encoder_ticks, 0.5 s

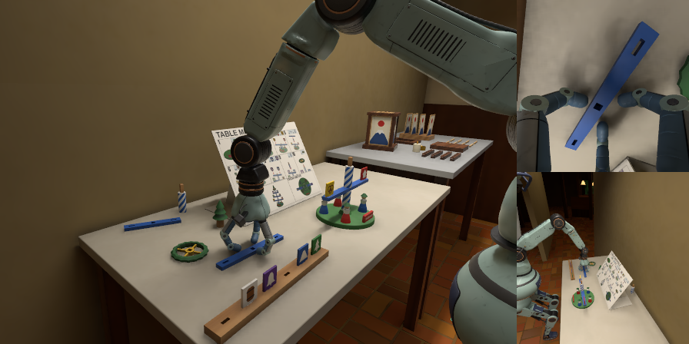R joints -12 43 100 -4 28 17, 465 106 5, 0 0 -100, 100 -3 0, 46, tips 0 -31 132, 27 15 132, -27 15 132. Torso joints 224. Base. Camera -11 609 393, 65 -72 -26, -74 -68 2
1913,2533,3189,1998,2364,2245,46,0,-31,132,27,15,132,-27,15,132,224,0,0,2048

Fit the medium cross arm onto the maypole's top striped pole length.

1914,2546,3185,1997,2353,2245,35,0,-27,131,20,11,130,-20,12,130,224,0,0,2048
